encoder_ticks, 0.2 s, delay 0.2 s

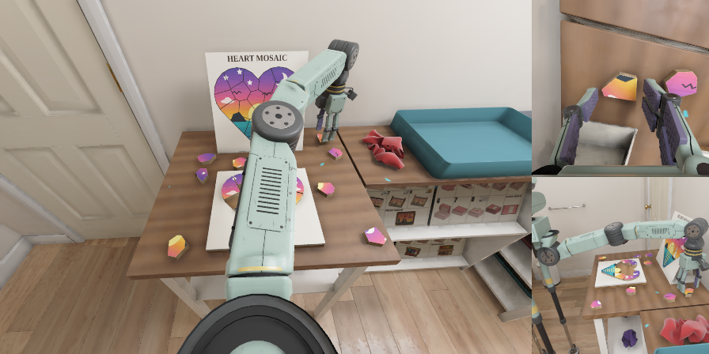R joints 3 104 95 40 77 98 37, 856 -272 893, 0 1 -100, -99 -17 0, 61. Torso joints 586. Base. Head -5 46. Camera 236 -7 1317, 69 -6 -72, -9 -100 0
2087,3227,3133,2498,2928,3158,2469,61,586,0,0,2048,1989,2570

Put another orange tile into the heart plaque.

2088,3215,3138,2496,2933,3146,2456,61,586,0,0,2048,1988,2570
